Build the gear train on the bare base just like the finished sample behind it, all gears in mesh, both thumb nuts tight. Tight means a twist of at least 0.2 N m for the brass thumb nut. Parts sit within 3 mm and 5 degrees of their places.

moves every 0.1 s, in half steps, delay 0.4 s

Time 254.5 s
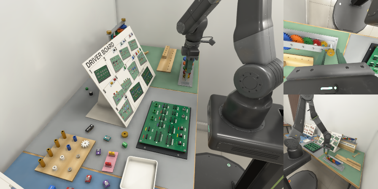C539 R556622457500600500519500402035e568482413

R501500498500396500500
R499500497500396500500
R498498499500396500500
R500498500500396500500
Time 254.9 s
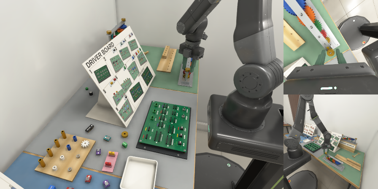C539 R556622457500600500583500444035e568482413

R501498498500396500500
R501500498500396500500
R501500498500396500500
R501500498500398500500
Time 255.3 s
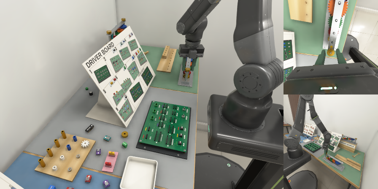C539 R556622457500600500600500508035e568482413

R501498498500398500500
R501498498500396500500
R498498499500396500500
R498498499502396501500
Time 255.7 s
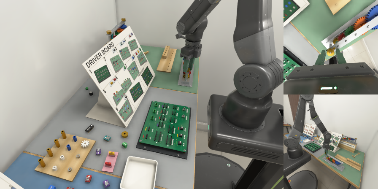C539 R556622457500600500565500576035e568482413

R501500498502396501500
R501500498500396500500
R501500498500396500500
R501498498500396500500
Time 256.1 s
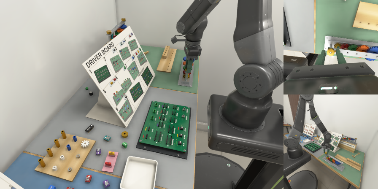C539 R556621457500600500484500599035e568482413

R501498498500396500500
R500498500500396500500
R501500498500396500500
R501500498500404500500
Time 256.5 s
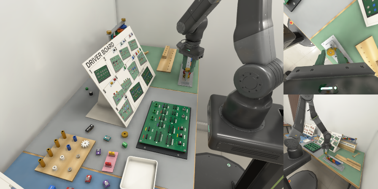C539 R556622457500600500419500559035e568482413

R499498497500440500500
R499498497500478500500
hold
R500500500502500501465
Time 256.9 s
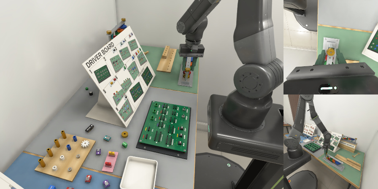C539 R556622457500600500401500488035e568482413

hold
hold
hold
hold
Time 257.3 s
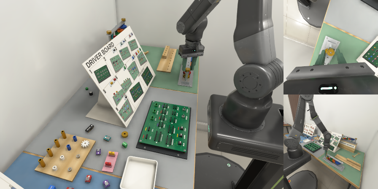C539 R556621457500600500403500478035e568482413

hold
hold
hold
R501498498500542500500
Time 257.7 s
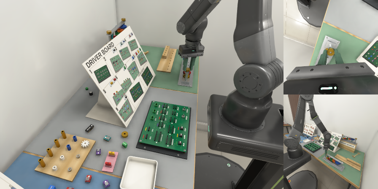C539 R556621457500600500403500478024e568482413

R501498498500582500500
R501500498500596500500
R501500498500598500500
R501500498500598500500
R501500498500598500500
R501500498500598500500
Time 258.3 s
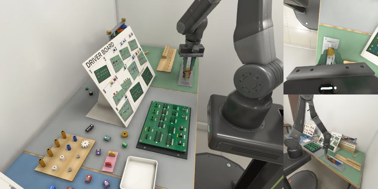C539 R556621457500600500401500516023e568482413

R501500498500598500500
R501500498500598500500
R501500498500600500500
R501500498500600500500
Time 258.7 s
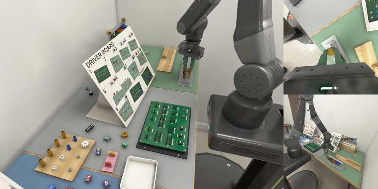C539 R556621457500600500438500578023e568482413

R501500498500598500500
R500500500500598500500
R500500500500598500500
R500500500500598500500
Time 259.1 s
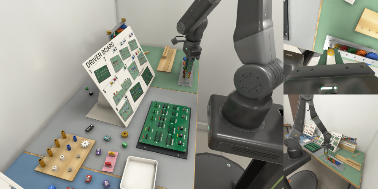C539 R556622457500600500497500600023e568482413

R500500500500594500500
R500500500500576500500
R500500500500556500500
R500500500500546500500
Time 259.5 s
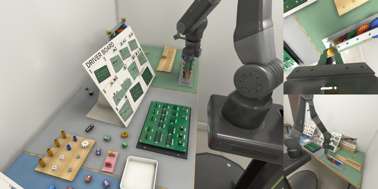C539 R556622457500600500565500576023e568482413

R500500500500544500500
R500500500500544500500
R502500501500542500500
R502500501500542500500
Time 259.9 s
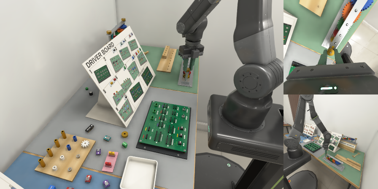C539 R556622457500600500597500525023e568482413

R502500501502544501500
R502500501502544501500
R502500501500544500500
R502500501500544500500
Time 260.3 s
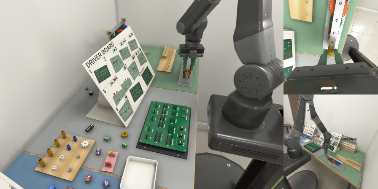C539 R556622457500600499600500493023e568482413

R502500501501542498500
R503500499501532498500
R503500499500522500500
R501500498500518500500
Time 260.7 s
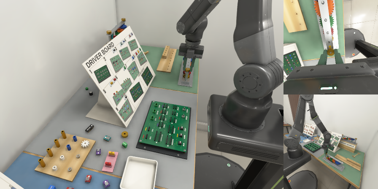C539 R556622457500600499592500461023e568482413

R501500498500516500500
R501500498500516500500
R501500498500516500500
R501500498500516500500
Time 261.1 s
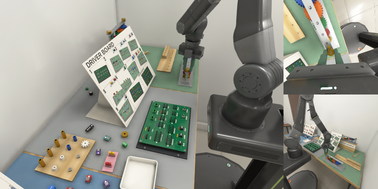C539 R556622457500600500583500444024e568482413

R501498498500516500500
R501498498500516500500
R501498498500516500500
R501500498501516498500
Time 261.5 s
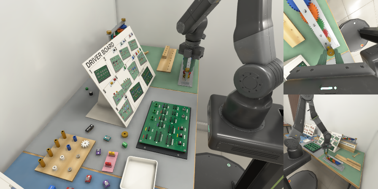C539 R556622457500600500576500435025e568482414

R501500498501518498500
R501500498500528500500
R501500498500538500500
R501498498500542500500
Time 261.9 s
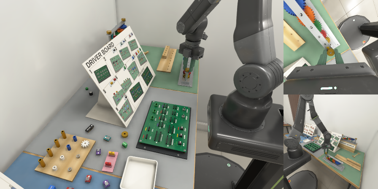C539 R556622457500600499568500427025e568482413

R499498497500544500500
R501498498502544501500
R501500498502540501500
R501500498500524500500
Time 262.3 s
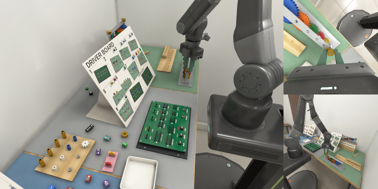C539 R556622457500600500552499415025e568482413

R501500498500498500500
hold
hold
hold
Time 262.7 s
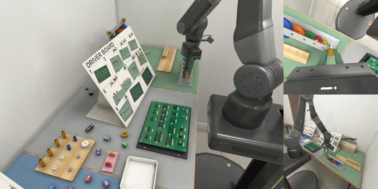C539 R556622457500600500522500402024e568482413

hold
R501498498500516500500
R501498498500534500500
R501498498500544500500
R498500499500542500500
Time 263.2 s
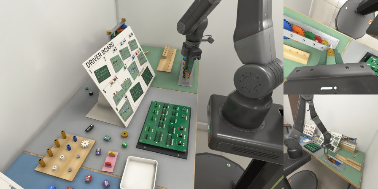C539 R556622457500600500525500403023e568482413

R498500499500526500500
hold
hold
R501500498502502501510
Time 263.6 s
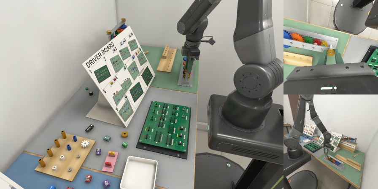C539 R556622457500600500502500400025e568482413

hold
hold
hold
R499496497
R497482494500496500500
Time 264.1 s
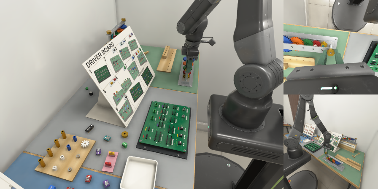C539 R556622457500600500494500400025e568482413

R489466487500488500500
R473458467500468500500
R458462447500444500500
R447472435500426500500
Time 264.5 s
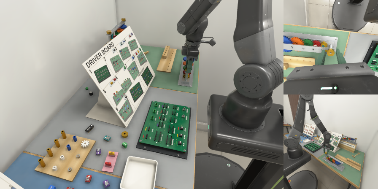C539 R556621457500600500493500400035e568482413

R443482430500414500500
R444490431500410500500
R449496435498410499500
R451498439498410499500
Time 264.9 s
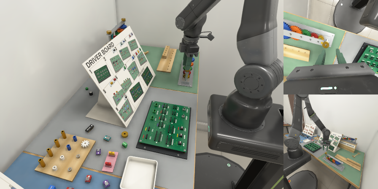C539 R549613449500600501524501403035e572478400

R454500443497410501500
R455500446499410502500
R455500448499408502500
R458500447498408499500
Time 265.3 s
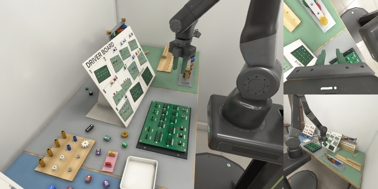C539 R537611434500600501579500438035e571477393

R458500447498410499500
R459500450499412502500
R459500450499412502500
R459500450500410500500
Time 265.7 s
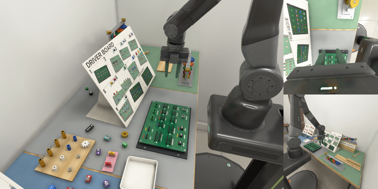C539 R527611423500600501600500502035e568477388

R459500450498410499500
R461500451497410501500
R461500451499410502500
R459498450500410500500
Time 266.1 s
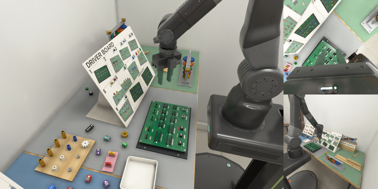C539 R520611413500600500582500557035e566477386

R458498447500410500500
R456500447498412499500
R456500447498412499500
R455500446499410502500
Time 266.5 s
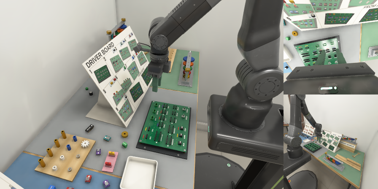C539 R511611402500600500528500596035e562478382

R452500442499410502500
R449502435500410500500
R445508434500412500500
R445520434497418501500
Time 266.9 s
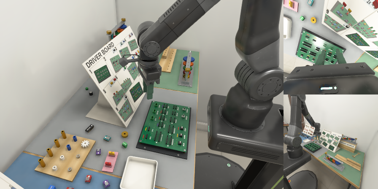C539 R501611391501600500463500593035e556480378

R448532437497428501500
R461542454499450502500
R477546471499472502500
R491542488
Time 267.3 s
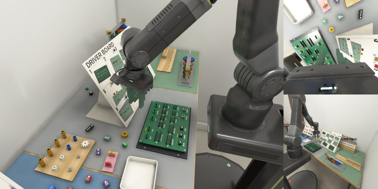C539 R488613375501600501409500542035e546485370

R497532496500498500500
R502520501
R502510501
R504504502499500502500
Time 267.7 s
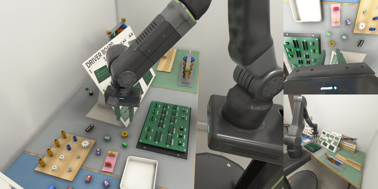C539 R481622366501600500401501511035e536491364

hold
hold
hold
hold
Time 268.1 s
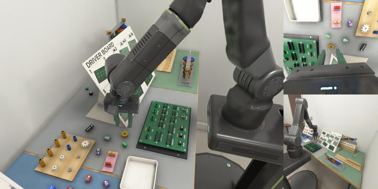C539 R480626366501600500401501511035e534493364

hold
hold
hold
R503498504
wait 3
R502516501
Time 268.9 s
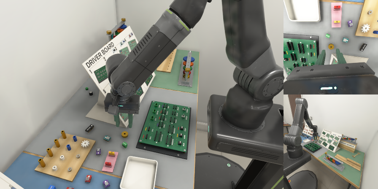C539 R481626366500600500401500511035e534492364

R501534503
R501546503
R501548503
R502540501
R502530501
